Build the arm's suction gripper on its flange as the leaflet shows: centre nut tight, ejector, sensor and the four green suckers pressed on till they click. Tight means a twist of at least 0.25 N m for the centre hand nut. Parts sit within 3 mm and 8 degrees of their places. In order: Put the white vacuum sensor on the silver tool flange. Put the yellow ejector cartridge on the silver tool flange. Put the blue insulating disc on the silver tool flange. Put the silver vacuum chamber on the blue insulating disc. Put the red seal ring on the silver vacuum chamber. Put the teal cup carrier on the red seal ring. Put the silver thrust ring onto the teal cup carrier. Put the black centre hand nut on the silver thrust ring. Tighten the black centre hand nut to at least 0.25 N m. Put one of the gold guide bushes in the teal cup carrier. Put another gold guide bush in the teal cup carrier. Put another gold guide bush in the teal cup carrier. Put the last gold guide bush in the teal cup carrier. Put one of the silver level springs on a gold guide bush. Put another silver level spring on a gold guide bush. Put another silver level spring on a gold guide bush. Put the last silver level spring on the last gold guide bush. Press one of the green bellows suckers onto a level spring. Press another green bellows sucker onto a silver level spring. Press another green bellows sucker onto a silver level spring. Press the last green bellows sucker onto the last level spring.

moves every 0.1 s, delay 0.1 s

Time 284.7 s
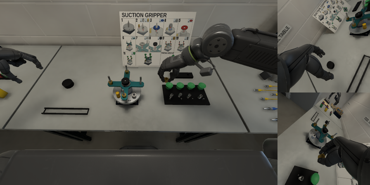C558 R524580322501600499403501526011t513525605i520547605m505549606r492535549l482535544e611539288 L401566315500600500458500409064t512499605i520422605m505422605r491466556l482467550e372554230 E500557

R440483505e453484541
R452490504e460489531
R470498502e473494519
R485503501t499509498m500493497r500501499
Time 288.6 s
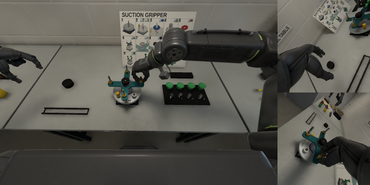C558 R502586323501600504403500526011t513525604i520547605m506549606r492536548l482535544e597539301 L401566315500600500458500409064t512499605i520422605m505422605r491466556l482467550e372554230 E500557

R501507499
R501507499
R501507499
R501506499
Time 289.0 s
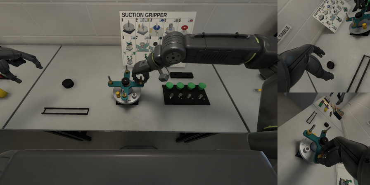C558 R502589323501600504403500526011t513525604i520547605m506549606r492536548l482535544e597540301 L401566315500600500458500409064t512499605i520422605m505422605r491466556l482467550e372554230 E500557

R501506499
R501505499
R501505499
Rt499508498
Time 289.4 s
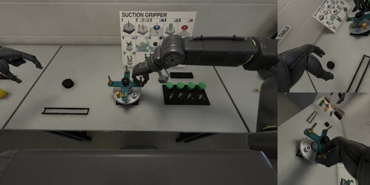C558 R502591324501600504403500526011t513525604i520547605m506549606r492536548l482535544e597541301 L401566315500600500458500409064t512499605i520422605m505422605r491466556l482467550e372554230 E500557

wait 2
R501501499t499506499m499495498
Rt500502500i500499500m500498499
Rt500499500i500501500m500501500
Ri500502500m500502500
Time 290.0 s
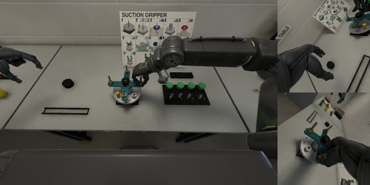C558 R502591324501600504403500526014t513523605i520548605m506550606r492536548l482535544e597542301 L401566315500600500458500409064t512499605i520422605m505422605r491466556l482467550e372554230 E500557

Rt500498500i500503500m500502500
Rt500498500i500504500m500503500
Rt500495500i500509500m500508500r500499501l500500501
R501500499t500495500i501514501m500511500r500499504l500499503
Rt500498499i500514500m500511499r500500503
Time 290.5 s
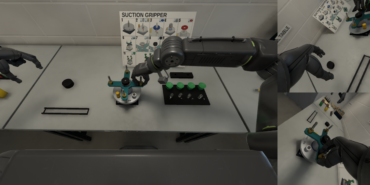C558 R502591324501600504403500526025t513519605i520555605m506557605r492535549l482535545e597542301 L401566315500600500458500409064t512499605i520422605m505422605r491466556l482467550e372554230 E500557

Ri499511500r500500503l500500502
R501498499t500501500i499508500m499500500l501499502
R501488499i499504500m500497500r500500502l501499503e501492499
R502475499i500500501e500485498
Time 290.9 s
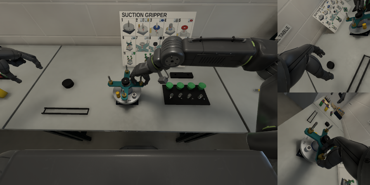C558 R502590323501600504403500526033t513519604i519566605m505562605r492535553l482533548e597541301 L401566315500600500458500409064t512499605i520422605m505422605r491466556l482467550e372554230 E500557

R506459499i500495500m500498500r500500502e504477494
R513451498500501500500i501494500
R530459498499503500500r500499501
R548478497499506500500
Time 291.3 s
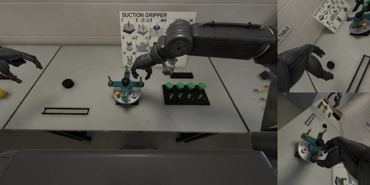C558 R506577323501600504404500527029t513519605i520561605m505560605r492535554l482533550e601535298 L401566315500600500458500409064t512499605i520422605m505422605r491466556l482467550e373554230 E500557

R560501497499507500500r500499501
R564519497498508501500
R563532497498508500500
R560539497498509500500
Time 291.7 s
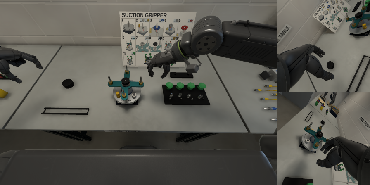C558 R525580323500600503406499535029t513519605i520560605m505560605r492534555l482533550e615540284 L401566315500600500458500409064t512499605i520422605m505422605r491466556l482467550e372554230 E500557

R558542497498509500500
R557544497498509500500
R557544497499508500500
R555543497499507500500
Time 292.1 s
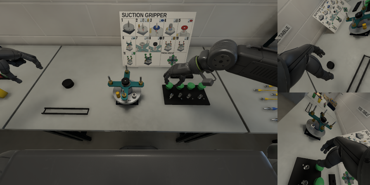C558 R543594323500600501410499544029t513519605i520560605m505560605r492534555l482533550e624547269 L401566315500600500458500409064t512499605i520422605m505422605r491466556l482467550e372554230 E500557

R546538497499506500500
R535532497499505499500
R521524498
R511515499
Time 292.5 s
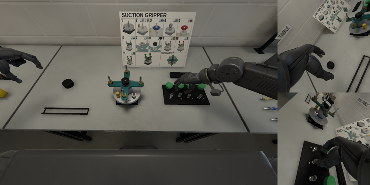C558 R556606322500600500413500549029t513519605i520560605m505560605r492534555l482533550e627550259 L401566315500600500458500409064t512499605i520422605m505422605r491466556l482467550e372554230 E500557

R504509499
R501505499
hold
R500501499
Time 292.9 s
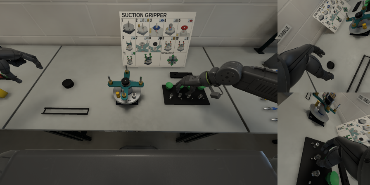C558 R557608322500600500413500550029t513519605i520560605m505560605r492534555l482533550e628550259 L401566315500600500458500409064t512499605i520422605m505422605r491466556l482467550e372554230 E500557

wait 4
R499500499
hold
hold
hold
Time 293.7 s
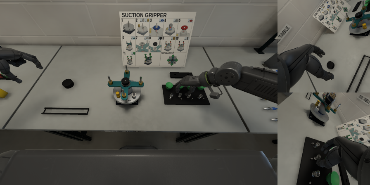C558 R557608322500600500413501550029t513519605i520560605m505560605r492534555l482533550e627550259 L401566315500600500458500409064t512499605i520422605m505422605r491466556l482467550e372554230 E500557

hold
R500506499500500501500
R500512499
R500516499e499501504
R500514500e499500504
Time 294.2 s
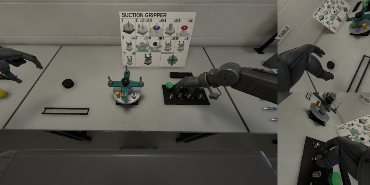C558 R557611322500600499413500550029t513519605i520560605m505560605r492534555l482533550e627551260 L401566315500600500458500409064t512499605i520422605m505422605r491466556l482467550e372554230 E500557

R501509500
hold
hold
R500500499
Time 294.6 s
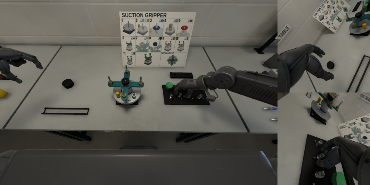C558 R557614322500600500413500550029t513519605i520560605m505560605r492534555l482533550e627551260 L401566315500600500458500409064t512499605i520422605m505422605r491466556l482467550e372554230 E500557

R500500499
hold
Rt499505500i500496500m500496500
hold
Rt500505500i500496500m500496500
Rt500505500i500496500m500496500
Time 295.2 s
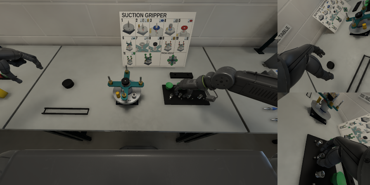C558 R557614322500600500413500550021t512523605i520557605m505557605r492534555l482533550e627551261 L401566315500600500458500409064t512499605i520422605m505422605r491466556l482467550e372554230 E500557

Rt500504500i500496500m500496500
Rt500505500i500496500m500496500
Rt500505500i500496500m500495500
Rt500505500i500496500m500495500
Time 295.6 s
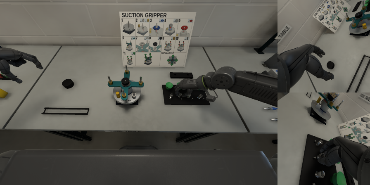C558 R557614322500600500413500550012t513528605i520552605m505552605r492534555l482533550e627551261 L401566315500600500458500409064t512499605i520422605m505422605r491466556l482467550e372554230 E500557

Rt500505500i500495500m500495500
Rt500502499i499499500m500499500
Rt501507497i499498499m500498498r500500499l500500499
Rt501508497r500500497l500500498
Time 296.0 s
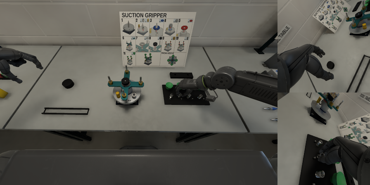C558 R557614322500600500413500550008t513529605i520550606m505550606r492534555l482533550e627551261 L401566315500600500458500409064t512499605i520422605m505422605r491466556l482467550e372554230 E500557

Rt500508498i499496499m500496499
Rm500496499l500500498
R500497499r500500498l500500498
R500494499
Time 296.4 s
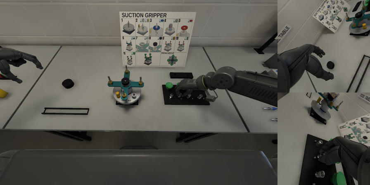C558 R557614322500600500413500550007t513530605i520550606m505550606r492534553l482533548e627551261 L401566315500600500458500409064t512499605i520422605m505422605r491466556l482467550e372554230 E500557

R498487499501499500500
R494478499501498500500r500501498l500501498
R485467500500495500500
R473457500500491500500
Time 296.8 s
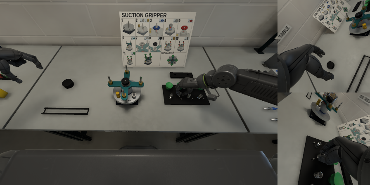C558 R555609322500600500413499549007t512530605i520550606m505550606r492534550l482534546e627550261 L401566315500600500458500409064t512499605i520422605m505422605r491466556l482467550e372554230 E500557

R461451500500488500500
R453449500500486500500e483484539
R449450501500485500500e478480545
R447450501500484500500
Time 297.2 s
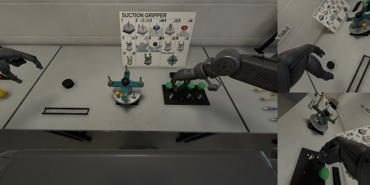C558 R543594323500600500407500537007t512530605i520550606m505550606r492535550l482534545e623545272 L401566315500600500458500409064t512499605i520422605m505422605r491466556l482467550e372554230 E500557

R446451500500483500500
R444453500500482501500
R441459500500482501500
R437466500499483501500e452481548
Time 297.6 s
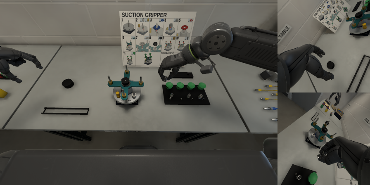C558 R525578323500600500402500518007t512530605i520550606m505550606r492535550l482534545e612538288 L401566315500600500458500409064t512499605i520422605m505422605r491466556l482467550e372554230 E500557

R433475500500483501500e445483547
R431485500500483500500e442488544
R429492500500483501500e437494541
R428497501500483501500e432497537
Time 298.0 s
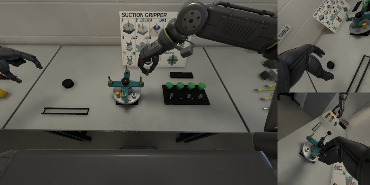C558 R504571324500600499400500499007t512530605i520550606m505550606r492535550l482534545e593534302 L401566315500600500458500409064t512499605i520422605m505422605r491466556l482467550e372554230 E500557

R428499501501484501500
R429501501501485501500
R435503500501488501500
R446506500501490501500
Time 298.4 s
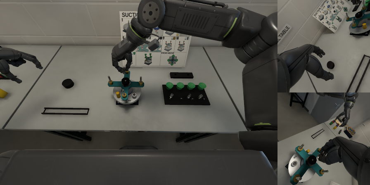C558 R480570324501600499402500481007t512530605i520550606m505550606r492535550l482534545e571534311 L401566315500600500458500409064t512499605i520422605m505422605r491466556l482467550e372554230 E500557

R463508500501494501500
R480509500e480504503
R493508500
R499506500
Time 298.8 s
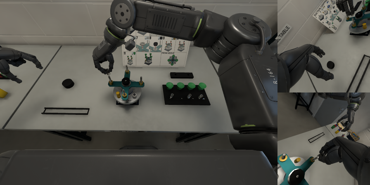C558 R468573324500600499403500474007t512530605i520550606m505550606r492535550l482534545e561535313 L401566315500600500458500409064t512499605i520422605m505422605r491466556l482467550e373554230 E500557

hold
hold
hold
hold
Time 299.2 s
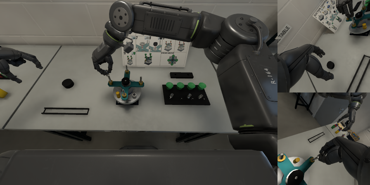C558 R468574325500600500403500474007t512530605i520550606m505550606r492535550l482534545e561536313 L401566315500600500458500409064t512499605i520422605m505422605r491466556l482467550e372554230 E500557

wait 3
R502499498
hold
hold
R502499499
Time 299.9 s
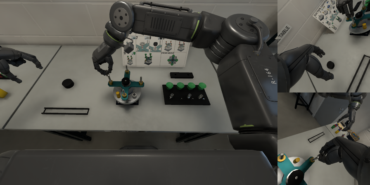C558 R468574325500600500403500474007t512530605i520550606m505550606r492535550l482534545e561536313 L401566315500600500458500409064t512499605i520422605m505422605r491466556l482467550e372554230 E500557

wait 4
R502499499
R502501500
R502503500
R502505499
R501505499
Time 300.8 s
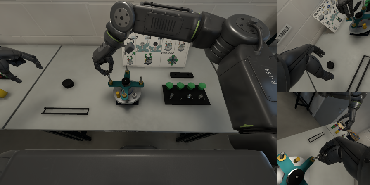C558 R468574325500600500403500474007t512530605i520550606m505550606r492535550l482534545e562536313 L401566315500600500458500409064t512499605i520422605m505422605r491466556l482467550e373554230 E500557

R501506499
R501506499
R501506499
R501506499
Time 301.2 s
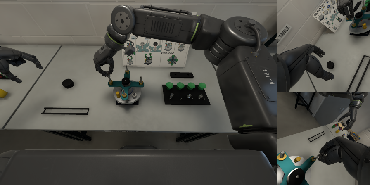C558 R468577325500600500403500474007t512530605i520550606m505550606r492535550l482534545e562537314 L401566315500600500458500409064t512499605i520422605m505422605r491466556l482467550e373554230 E500557

R501506499
R501506499
R501506499
R501506499
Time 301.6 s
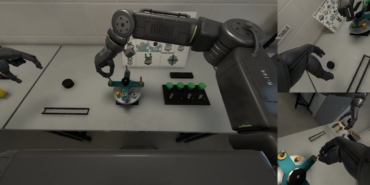C558 R468579325500600500403500474007t512530605i520550606m505550606r492535550l482534545e562539314 L401566315500600500458500409064t512499605i520422605m505422605r491466556l482467550e373554230 E500557

R502506499
R502506499
R501506499
R501506499
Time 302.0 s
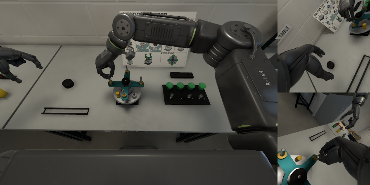C558 R469581325500600500403500474007t512530605i520550606m505550606r492535550l482534545e562540314 L401566315500600500458500409064t512499605i520422605m505422605r491466556l482467550e373554230 E500557

R501506498
R501506498
R501506499
R501505499
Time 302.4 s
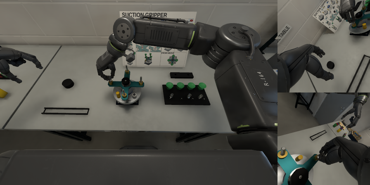C558 R469583325500600500403500474007t512530605i520550606m505550606r492535550l482534545e562541314 L401566315500600500458500409064t512499605i520422605m505422605r491466556l482467550e373554230 E500557

R501505499
R501504499
R501503499
R501502499
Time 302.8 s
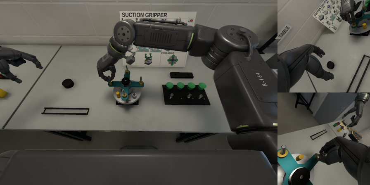C558 R468585325500600500403500474007t512530605i520550606m505550605r492535550l482534545e562542314 L401566315500600500458500409064t512499605i520422605m505422605r491466556l482467550e373554230 E500557

hold
R501499499
hold
hold
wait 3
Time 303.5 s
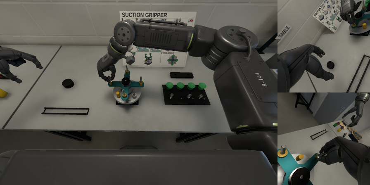C558 R469585325500600500403500474007t512530605i520550606m505549605r492535550l482534545e562542314 L401566315500600500458500409064t512499605i520422605m505422605r491466556l482467550e372554230 E500557

Rt501505499i500498499m500497499
Rt500501500i500499500m500499500
Rt500499500i500501500m500501500
Rt500499500i500502500m500502500
Rt500498500i500502500m500502500
Rt500498500i500503500m500503500
Rt500494500i500506500m500506500r500500501l500500501
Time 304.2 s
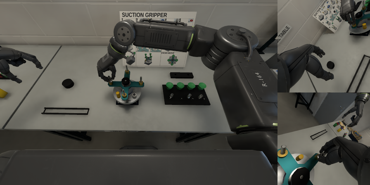C558 R469585325500600500403500474012t512528605i520552606m505552606r492535550l482534545e562542314 L401566315500600500458500409064t512499605i520422605m505422605r491466556l482467550e373554230 E500557

Rt500492500i500507500m500507500r500500503l500499503
Ri500505500
Rr499500503l500499503
Rl501499502
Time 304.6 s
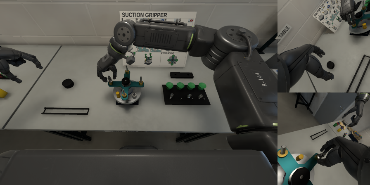C558 R469585325500600500403500474026t512520605i520559606m505559606r492535552l482533548e562542314 L401566315500600500458500409064t512499605i520422605m505422605r491466556l482467550e373554230 E500557

Rr500500502l500500501
Rl500500501
Rl500500501
R501497499r500499501
R501488499t500500499
R505477498
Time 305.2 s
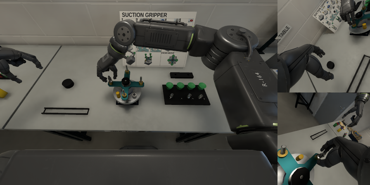C558 R469584325500600500403500474027t512520605i520559606m505559606r492534555l482532550e562542314 L401566315500600500458500409064t512499605i520422605m505422605r491466556l482467550e372554230 E500557

R518469498500502500500
R534468497500505500500
R550476496500507500500e548487488
R561486496500509500500e558491483
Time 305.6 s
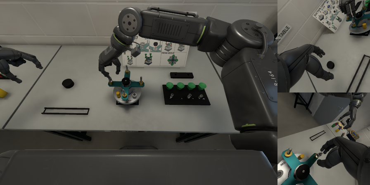C558 R477575325500600500402500478027t512520604i520559606m505559606r492534555l482532550e571537312 L401566315500600500458500409064t512499605i520422605m505422605r491466556l482467550e373554230 E500557

R567494495500510500500e562496478
R569498495499511500500e563500473
R569500495499512499500
R569503495499512499500
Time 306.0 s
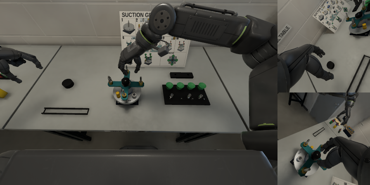C558 R498573324499600500400499490027t512520604i520559606m505559606r492534555l482532550e591536304 L401566315500600500458500409064t512499605i520422605m505422605r491466556l482467550e372554230 E500557

R568510495500513499500
R566518495500513499500
R562528495499512499500e547514457
R557536495499512500500
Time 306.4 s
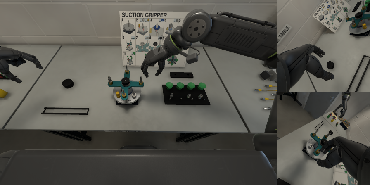C558 R519578323499600500400499504027t512520604i520559606m505559606r492534555l482532550e609540291 L401566315500600500458500409064t512499605i520422605m505422605r491466556l482467550e372554230 E500557

R552543495499512500500
R548548496500512499500
R546550496500511499500
R542549496500510499500
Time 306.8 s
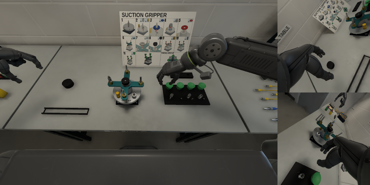C558 R535593322499600500402499518027t512520604i520559606m505559606r492534555l482532550e619547278 L401566315500600500458500409064t512499605i520422605m505422605r491466556l482467550e372554230 E500557

R535543496500508500500
R526534497
R515524498500503499500
R507515499
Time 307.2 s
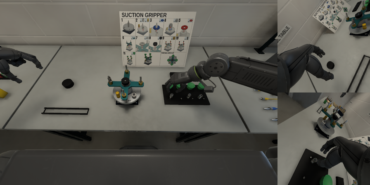C558 R544605321499600500403499525027t512520604i520559606m505559606r492534555l482532550e623551270 L401566315500600500458500409064t512499605i520422605m505422605r491466556l482467550e372554230 E500557

R502509499
R501505499
hold
hold
